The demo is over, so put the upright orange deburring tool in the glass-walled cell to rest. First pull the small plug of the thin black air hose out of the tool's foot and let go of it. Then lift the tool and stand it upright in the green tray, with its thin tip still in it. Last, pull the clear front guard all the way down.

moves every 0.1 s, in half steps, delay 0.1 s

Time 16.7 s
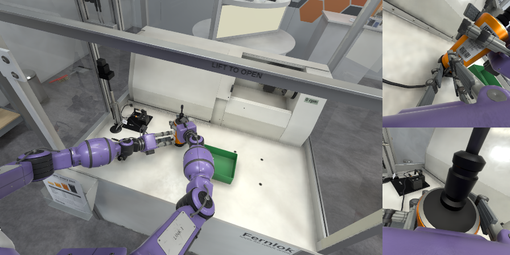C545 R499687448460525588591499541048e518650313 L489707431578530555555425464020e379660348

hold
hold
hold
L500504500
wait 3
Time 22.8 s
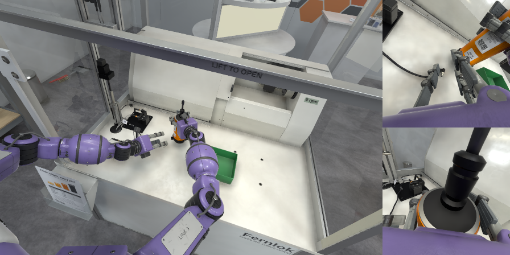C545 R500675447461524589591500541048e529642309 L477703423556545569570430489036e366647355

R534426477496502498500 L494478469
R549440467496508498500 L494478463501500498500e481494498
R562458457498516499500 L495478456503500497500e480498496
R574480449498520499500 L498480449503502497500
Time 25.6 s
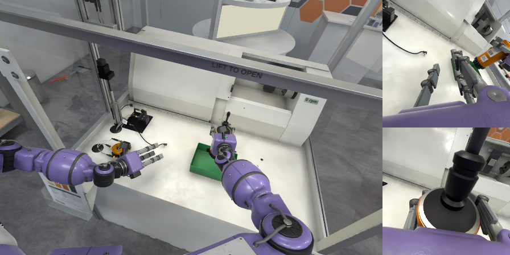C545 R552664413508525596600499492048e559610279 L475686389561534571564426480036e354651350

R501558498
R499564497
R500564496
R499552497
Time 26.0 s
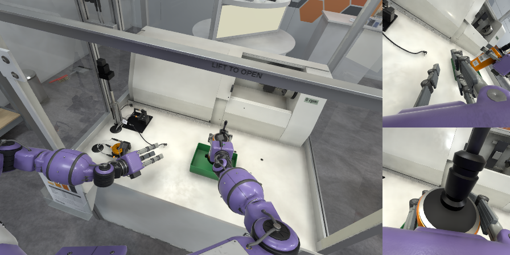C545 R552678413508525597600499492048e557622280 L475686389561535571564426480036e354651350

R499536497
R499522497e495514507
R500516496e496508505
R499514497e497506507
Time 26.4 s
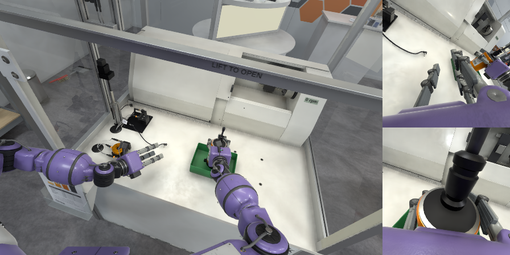C545 R552685413508525596600499492048e555628280 L475686389561534571564426480036e354651350

R501510498e499502508
R501508498e499498506
Re499496506
Re499496506
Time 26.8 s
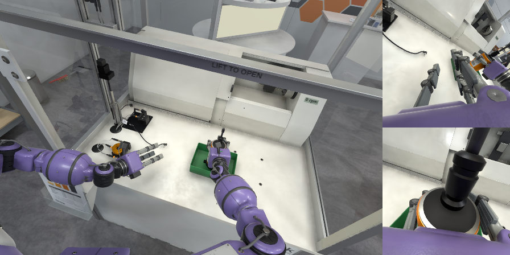C545 R552686413508525596600499492048e554629280 L475686389561534571564426480036e354651349

Re502496505
Re502496505
Re502496505
Re500496504
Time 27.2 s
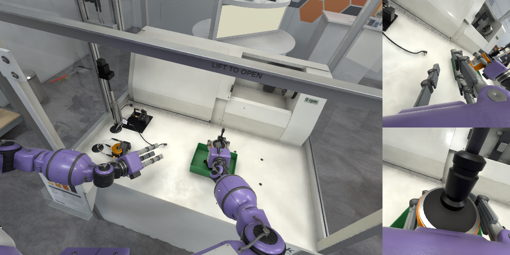C545 R552686413508525596600499492048e555629280 L475686388562534571564426480036e354651350

Re501492507
R500496500 L500500500
hold
hold
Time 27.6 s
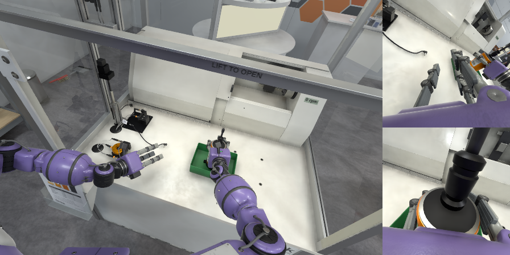C545 R552686413508526596600499492048e555629281 L475686389561535571564426480036e354651350

hold
R499496497496500500500
hold
hold
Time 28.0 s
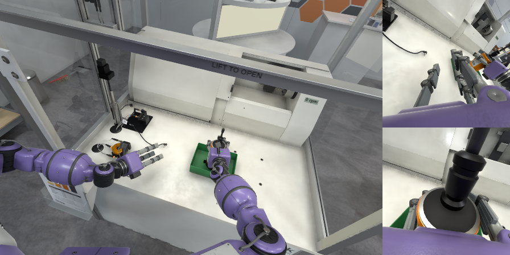C545 R552686413508526596600499492048e555628281 L475686389561534571564426480036e354651350

hold
R499496497
hold
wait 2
R500498500500500500540
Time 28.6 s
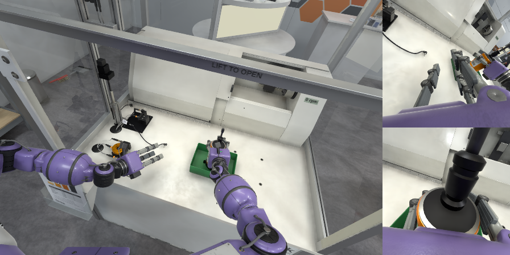C545 R551686413508526596600499492048e555628281 L475686389561534571564426480036e354651350

R500498500500500500540
R500500500498500499540
R500500500497500501540
R501502498497500501540
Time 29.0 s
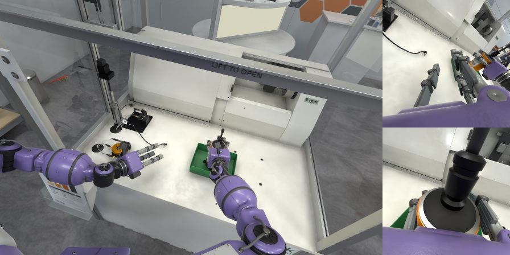C545 R552686413508525597600499492066e555629280 L475686389561534571564426480036e354651350

hold
hold
hold
hold
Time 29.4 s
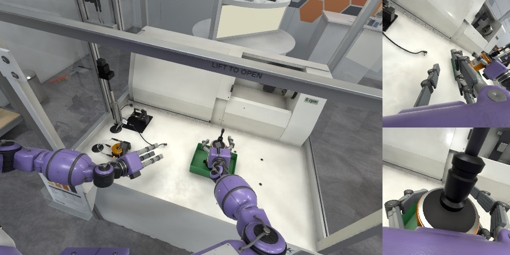C545 R552686413508526596600499492108e555628281 L475686388561534571564426480036e354651349

hold
R494500493500500500515
R489500484
R489494469502500501500
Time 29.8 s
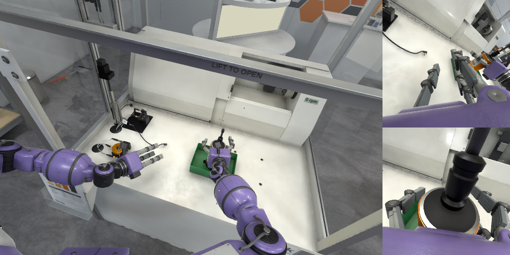C545 R551686412508526596600499492111e555628280 L475686388561534571564426480036e354651350

R489486454
R490482437
R492480427
R494482419
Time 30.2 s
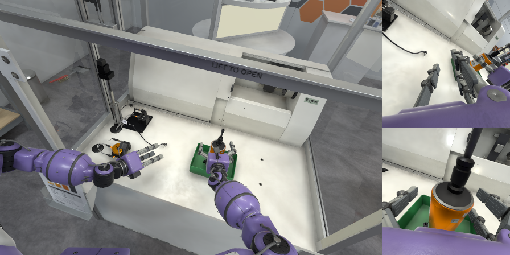C545 R549683400508525596600499492128e560622269 L475686389562534571564426480036e354651350

R494480419
R492482427
R494486443
R496492470e505480478
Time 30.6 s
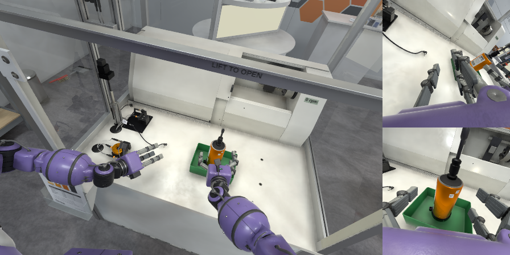C545 R547680384508526596600499492128e563615257 L475686388562534571564426480036e354651350

R499496491e502488496
R499500502
hold
R500500500
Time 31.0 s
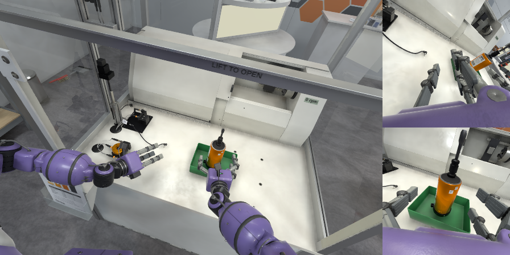C545 R547679381508525596600499492128e563614257 L475686389562534571564426480036e354651349

hold
R494494498495492496460 L498496490500502500500
R486484496487480490460 L494492473500504500500
R478464486480468485460 L489486456500506500500
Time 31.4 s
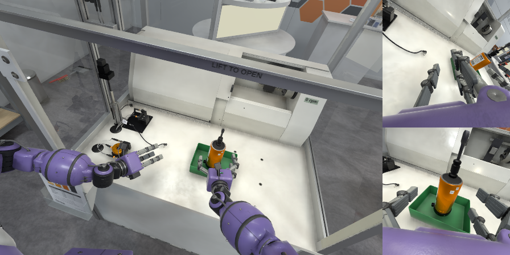C545 R546677381502529596600496499128e564610256 L474685386562534570564426479036e352651349

R469446471473458482500 L486484442501508498500
R464428456468454484460 L484484436503510499500
R464416443466456488460 L482484436503512499500
R463410434469460491460 L481482437501512498500
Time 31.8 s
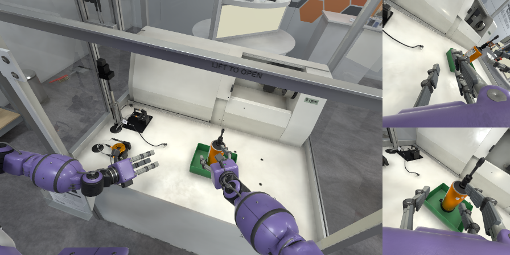C545 R539663372478550584594487532064e563590248 L471682372568533566562426474036e346651347

R467408429472466494460 L479484439501514498500e465488491
R469410426474472495460 L474484439501518498500e456480490
R471410425474476495468 L469484441502520496500e447476486
R474410424476478494500 L466484446502522496500e443470482
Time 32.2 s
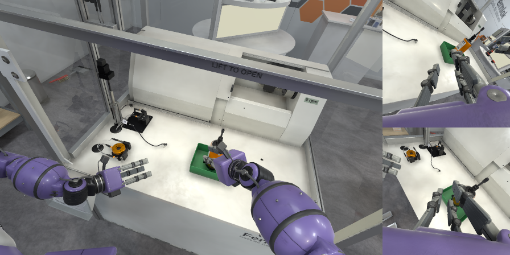C545 R532643356465566566584492553004e559577235 L465678359576531557557425466036e337647344

R479410423477482492500 L464486452502524496500e440464478
R483410423480486491500 L464488456502524496500
R488410423481488489500 L464490458502524496500
R493408425481490488500 L465488459503524497500
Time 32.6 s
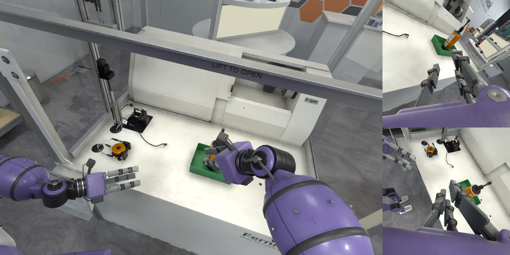C545 R528624339464578551578495563004e555572223 L457675349586529543548424456036e323639339

R499406428485492485500 L463488460503524497500
R503404432487494484500 L466490463502522496500
R508400436492498483500 L473492471501518498500
R513396445497500481500 L484496482500512500500
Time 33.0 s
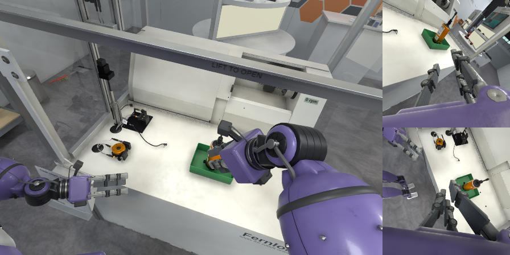C545 R529603324473586543575491566004e551570215 L450673341592527529539424448036e313632332

R518392453503500482500 L494498493
R519388465509500484500
R522384475514498487500
R522382485520496489500e510504517
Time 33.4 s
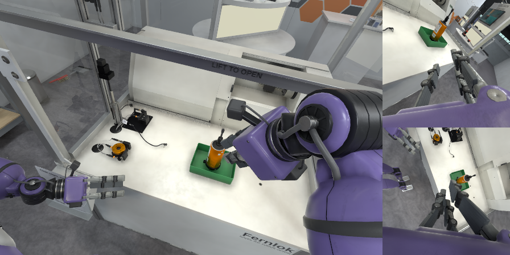C545 R533579315483586549572477565004e550569213 L449673340593527527537424447036e312631331

R525382493524496491500
R527382503527494492500
R528384510530492496500
R531384518534490497500 L500500500
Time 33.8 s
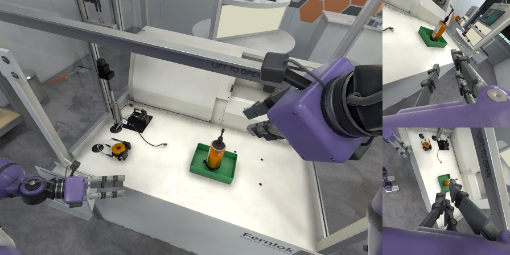C545 R539553314486575564568460562004e552569219 L449673340593527527537424447036e312631331

R537384525538488499500
R536398527535488500500
R531420524530492500500
R520448519520496500500
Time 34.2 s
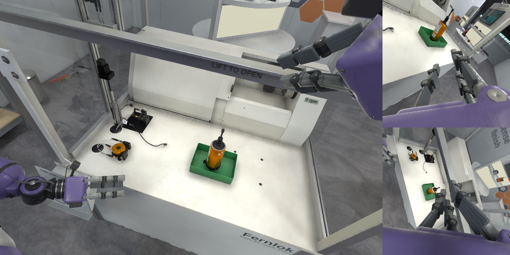C545 R547532319480558579563446556004e555569227 L449673340592527527537424447036e312631331

R509474508511498500500
hold
hold
hold
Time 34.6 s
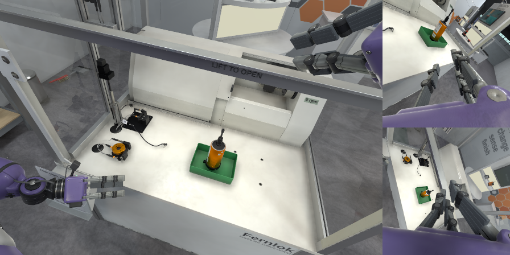C545 R548529320479555581562444554004e555568228 L449673340593527527537424447036e312631331

R499500502
hold
R498500504 L501498503
hold
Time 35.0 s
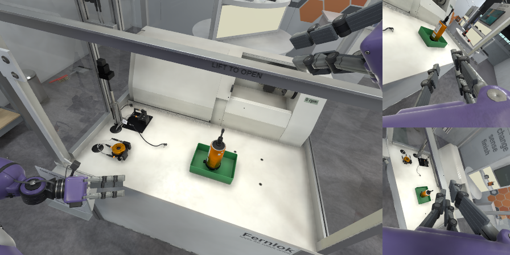C545 R548529320479554581563444554004e555568229 L449673340593527527537424447036e312631331

L501500503
hold
hold
R512508533
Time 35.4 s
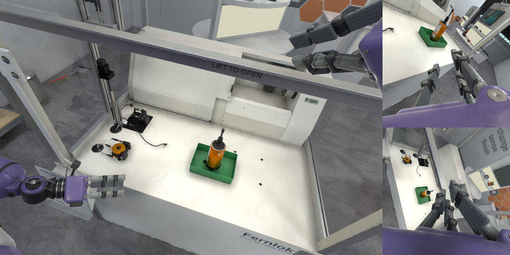C545 R548529320479554581563444554004e555568229 L449673340592527527537424447036e312631331

R522518564
R521534561497500501500
R511546535
R503560508501500498500
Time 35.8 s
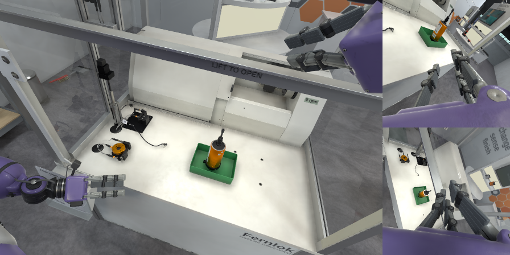C545 R551535332479555581563444554004e556569232 L449673341592527527537424447036e312631332

R500578496499500497500
R501608498491498496500e480506430
R500620500486498496500
R501620498486498496500
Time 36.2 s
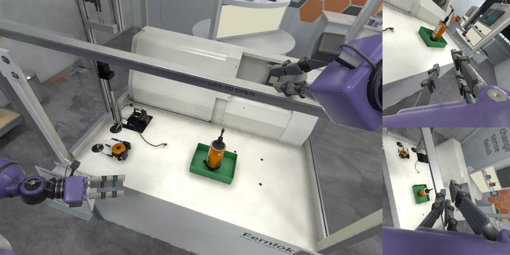C545 R551553332480556580559442556005e552570216 L449673340593527527537424447036e312631331

R501618498487498494500
R502618496489498495500
R503618497488498497500
R503620497486498496500
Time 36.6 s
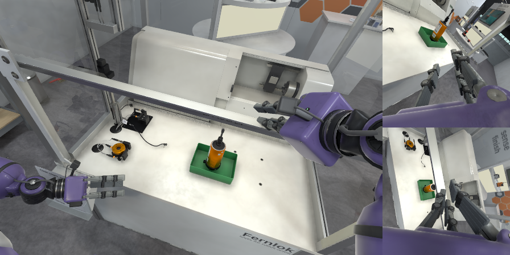C545 R551576332480561577555442560005e548570208 L449673340593527527537424447036e312631331

R503620497487498494500e493504486
R503620497489498495500e496506489
R504618495488498497500e498502495
R504618495488498497500e501498503
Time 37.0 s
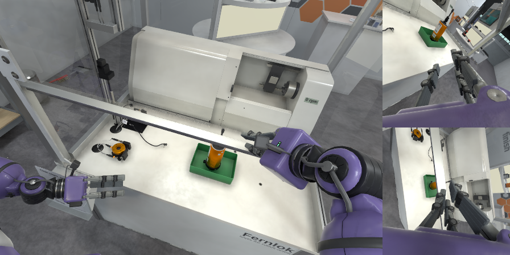C545 R551600332481566573551443564005e546570205 L449673340593526527537424447036e312631331

R504620495486498496500e503498508
R504620495488498497500
R504620495488500497500
R504618495488500497500
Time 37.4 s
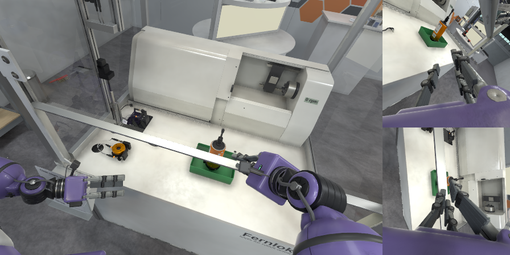C545 R550623333482570569548445568005e547570208 L449673340593527527537424447036e312631332

R504618495488498497500
R505618493488498497500
R507618494488500497500
R507618494488500497500
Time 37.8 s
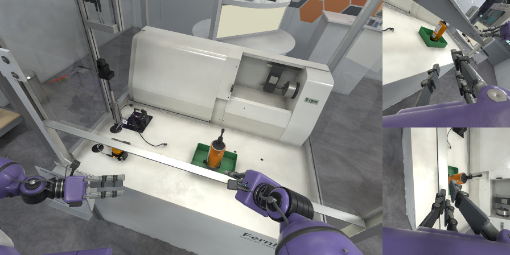C545 R550646333484575564545447572005e551571215 L449673340592527527537424447036e312631332

R507618494490500498500
R507618494490498498500
R507618494488498497500
R507620494488500497500
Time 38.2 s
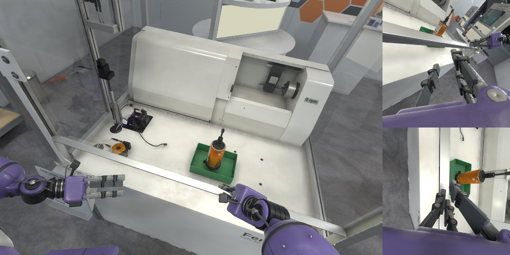C545 R550670333485579560541450576005e557575226 L449672340592527527537424447036e312631332

R507618494490500498500
R508602492491500501500
R508580492493502501500
R504558495496502500500
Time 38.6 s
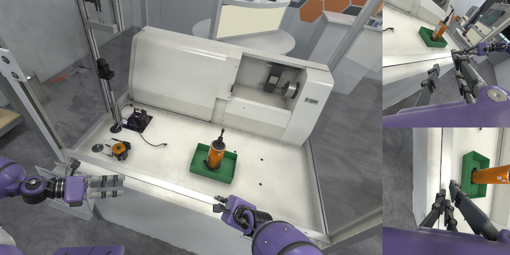C545 R551690333485581556540453579005e561583236 L449673341592527527538424447036e312631332

R504544495
R504536495e505510519
R504532495
R504528495
